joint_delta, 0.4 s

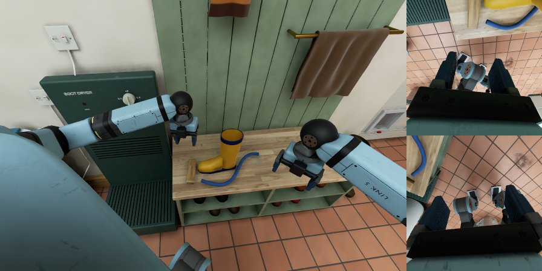R joints 63 12 -77 91 -117 96 -106, 546 23 797, 0 0 -100, 0 -100 0, 94. L joints 17 55 -26 114 58 -97 63, 477 407 762, 1 -3 -100, 48 -88 3, 56. Torso joints 204. Head 38 45. Camera 131 50 1277, 56 44 -71, 62 -79 0

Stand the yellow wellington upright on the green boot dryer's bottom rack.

L621369451393435441597500 E501501
